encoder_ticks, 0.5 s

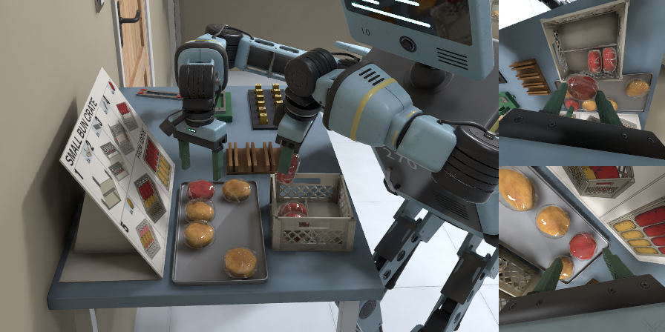R joints 144 55 -99 103 -77 95 31, 510 -297 78, -1 0 -100, 30 -95 0, 75. L joints 142 6 -80 86 -67 87 23, 442 -94 171, -6 -26 -96, 88 45 -17, 53. Torso joints 302. Base. Camera 1172 625 756, -57 -65 -51, -76 65 1
3682,2670,923,3224,1174,3126,2402,75,3668,2111,1136,3030,1286,3043,2306,53,302,0,0,2048

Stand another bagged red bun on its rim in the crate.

3682,2670,923,3225,1173,3124,2400,75,3688,2044,1155,3050,1226,3131,1805,50,303,0,0,2048
